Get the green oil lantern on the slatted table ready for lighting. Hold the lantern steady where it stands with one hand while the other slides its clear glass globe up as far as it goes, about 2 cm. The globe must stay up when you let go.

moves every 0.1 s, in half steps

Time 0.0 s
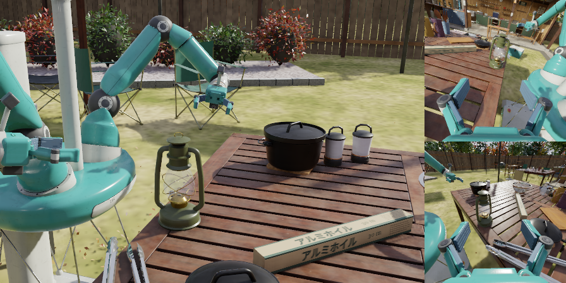C518 R429579469582519555557493418096e372527496 L501595620487521403402485510096e454535672

R500498500500500500488 L500498500500500500460
R510496512499496504500 L496502485500504500460
R523492531499492511500 L493512460502508501460
R539486551497488518500 L489522437505512503460
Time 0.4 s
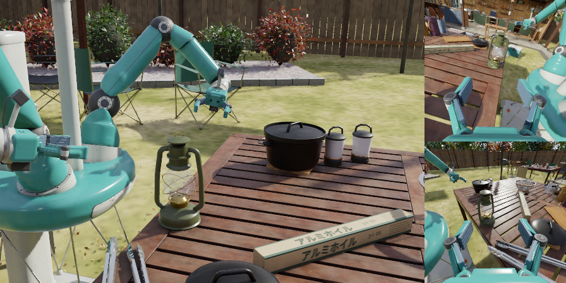C518 R433579473578523558560496420085e372526498 L500597614483522404402484514081e455536671

R551484565494484522500 L483530417507516502460
R557484571490482524500 L481534410511516501460
R559488571488480524500 L483536409512516499460
R558488573486482525500 L484534411512516497460
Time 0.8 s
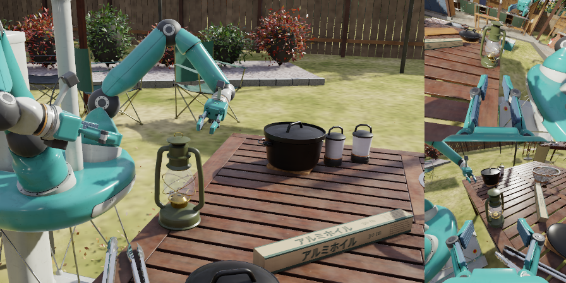C518 R445576489564541565571502429084e374522505 L496605595471528409405483525023e462538663

R558486573484486523500 L484534411513516494469
R558488573481490522500 L483536409514514490500
R559496571479492520500 L484536407515512487500
R561502568478498519500 L484538407517512485500
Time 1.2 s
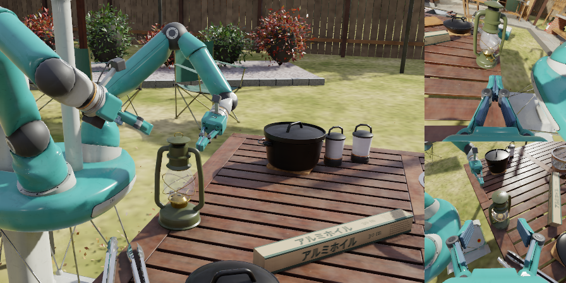C518 R458576504551559562575504435084e375519510 L492614575464540416407486534000e468540651

R562508568476506519500 L485540409518510483500
R559514562476514517500 L483542409519506480500
R552520552477520515500 L484546413522504475500
R539520537482522511500 L486540429520502476500
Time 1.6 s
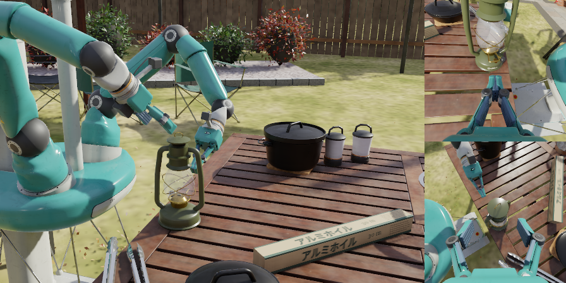C518 R470580517548575546568502426084e376518513 L489624555466558425408495538000e470540636

R527516524489518505500 L491526453516500481500
R516508512494512502500 L495512476509498487500
L498502492
hold
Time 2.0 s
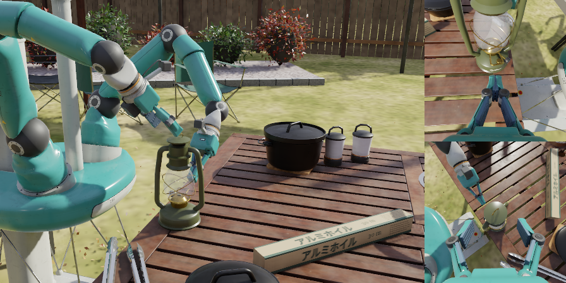C518 R473582519549577539562500422084e377518513 L488627551471564429407500537000e469540630

hold
hold
hold
R498496501 L498496501
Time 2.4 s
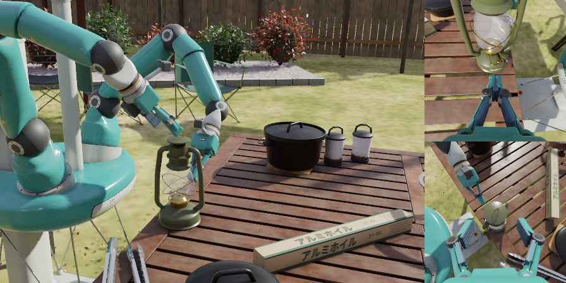C518 R473582519550577539562500422084e377518513 L488627551472564428407500537000e469540630

R498494501 L498494501
hold
hold
R501500504 L499498496
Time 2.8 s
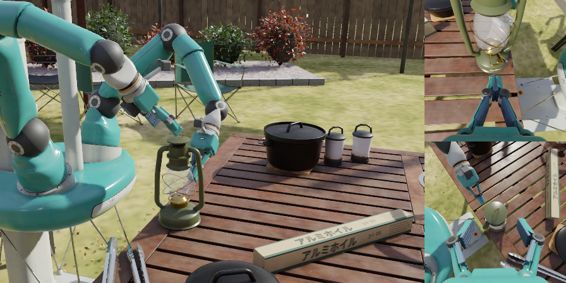C518 R473581519550577539562500422084e377518513 L488627551472564428407500537000e469539630

R510516512 L493510481
R519532522500502500496 L486522466
R525538524 L483528463
R522534521500500500488 L485526467
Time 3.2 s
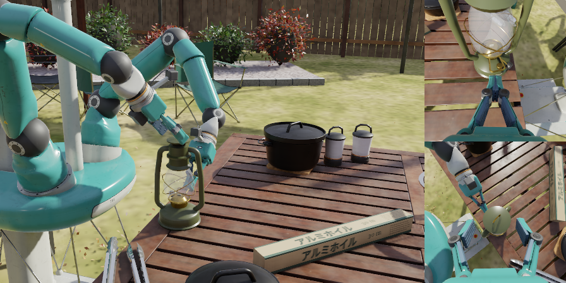C518 R477589523550578539562500421078e381518512 L485632544471564429407500537000e470542625

R517524516 L489518474
R510514512 L493512481
R504506505
hold
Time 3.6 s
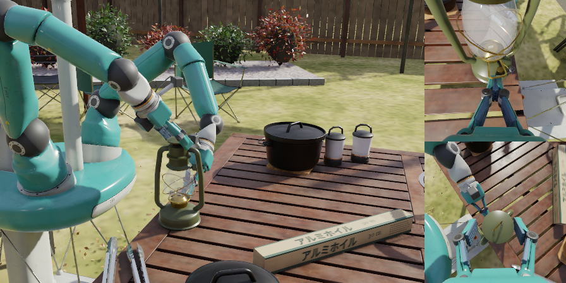C518 R479592525550577539562500421072e385519512 L484635541472564429407500537000e471544621

L500496500
R500496500500500500460
R500496500500500500460
R498496501500500500460
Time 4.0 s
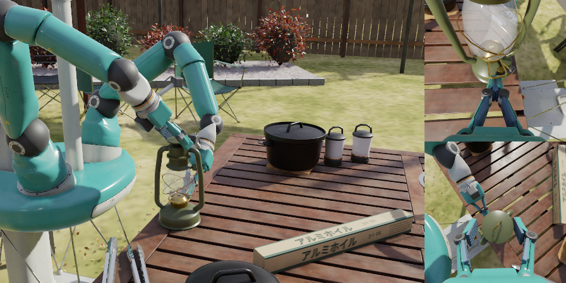C518 R480592525550577539562500421066e385519512 L484635541472564428407500537000e471544621

R498496501500500500460
R499498502500500500460
R499498502500500500490
R499498502500500500490
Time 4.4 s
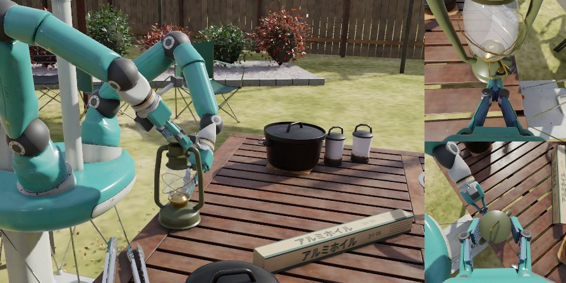C518 R480592525550577539562500421059e385519512 L484635541472564428407500537000e471544621

R498498501500500500490
hold
hold
hold
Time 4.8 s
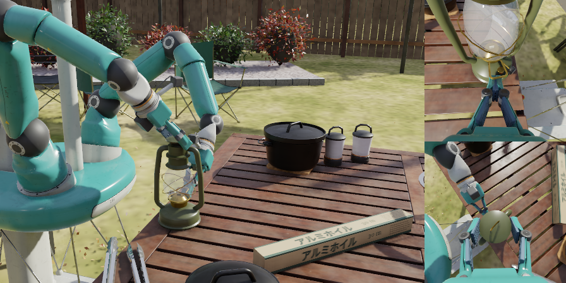C518 R480592525550577539562500421058e385519512 L484635541472564428407500537000e471544621

hold
L498488501
R499500502 L498482501
L500478500
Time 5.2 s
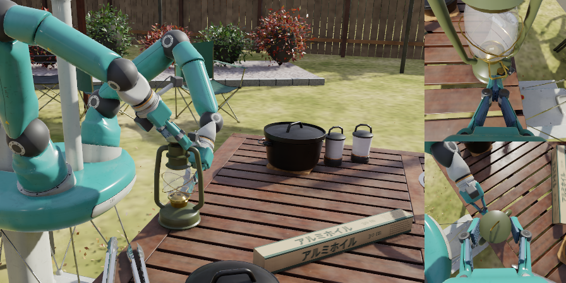C518 R480592525550577539562500421058e385519512 L484633541472564429407500537000e471543622

L499474498
L499474498
L500476500
L500480500
